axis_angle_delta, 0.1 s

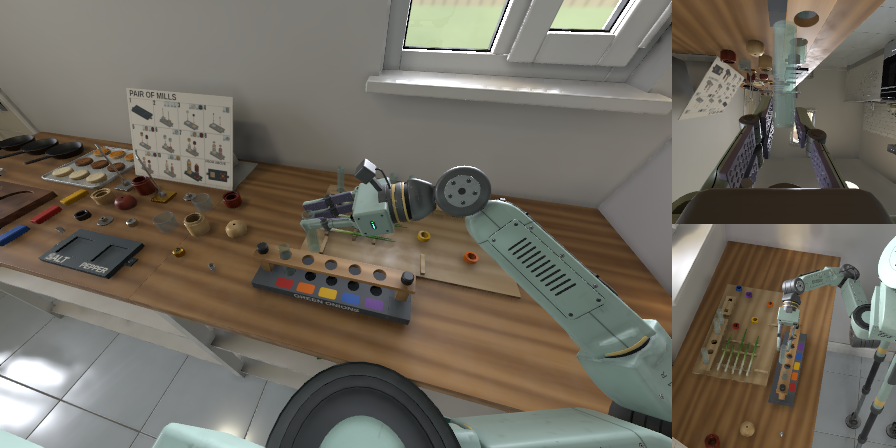R 530 140 200, -3 92 -38, -100 -5 -4, 24. Base. Camera 235 20 498, 68 18 -71, 25 -97 0

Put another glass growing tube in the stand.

position: -2.0 0.4 -0.1; rotation: 0.60 0.53 -0.60 4.2; gripper: 1.9
base: 0.0 0.0 0.0
